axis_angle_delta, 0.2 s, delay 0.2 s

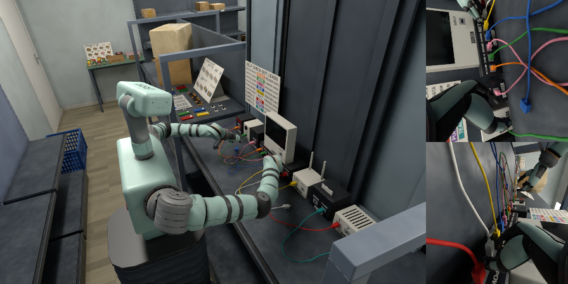R 623 92 48, 69 2 -72, 1 100 3, 15, tips 14 20 105, 13 59 105, 6 36 60. L 523 389 70, 36 61 -71, -86 51 0, 21, tips 13 -16 104, 13 -62 105, 6 -37 62. Base. Camera -13 -774 882, 27 80 -53, 93 -36 -7

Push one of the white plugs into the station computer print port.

right position: -3.1 0.0 2.7; rotation: -0.89 0.23 0.40 1.2; gripper: 1.5; thumb: -0.2 -0.1 0.0; index: 0.0 -0.1 0.0; middle: 0.0 0.0 0.2
left position: 0.0 0.0 0.0; gripper: 2.0; thumb: 0.0 0.0 0.0; middle: 0.0 0.0 0.0
base: 0.0 0.0 0.0
